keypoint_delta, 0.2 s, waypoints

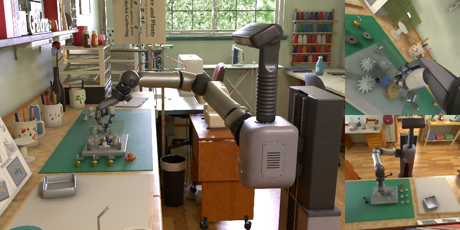R -262 398 1499, -2 100 5, -100 -2 -6, 7, tips 13 29 104, 19 48 105, 5 50 105, -8 35 47. Base. Camera 496, 0 23 97, 100 0 0

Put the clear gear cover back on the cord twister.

R501500500493500501506501501t501513495i499493497m500493497r500500500 B500500500
